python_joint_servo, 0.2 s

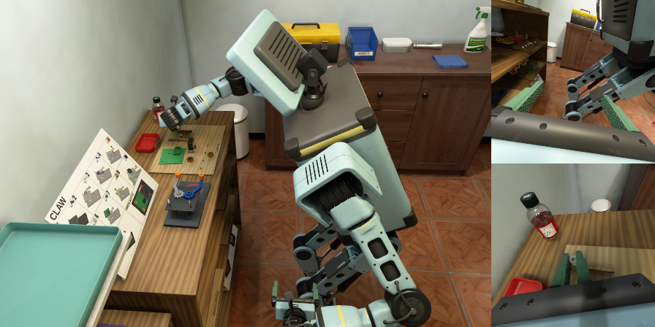R joints 114 35 -103 71 -136 98 115, 651 -437 912, 19 -78 -60, -97 -23 -1, 12. L joints -16 32 20 109 -69 96 -107, 166 287 753, -8 -96 -27, -100 8 1, 110. Torso joints 405. Base. Camera 260 990 1839, 5 -77 -63, -100 -2 -4
right.servo_j([1.986, 0.619, -1.800, 1.235, -2.379, 1.703, 2.015])
right.gripper.move(0.012)
left.servo_j([-0.277, 0.563, 0.351, 1.906, -1.213, 1.674, -1.872])
left.gripper.move(0.110)
torso.move(0.405)
base.move(0.000, 0.000, 0.000)

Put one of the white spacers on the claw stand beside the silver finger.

right.servo_j([2.026, 0.634, -1.828, 1.437, -2.389, 1.718, 2.032])
right.gripper.move(0.000)
left.servo_j([-0.276, 0.563, 0.350, 1.905, -1.213, 1.674, -1.873])
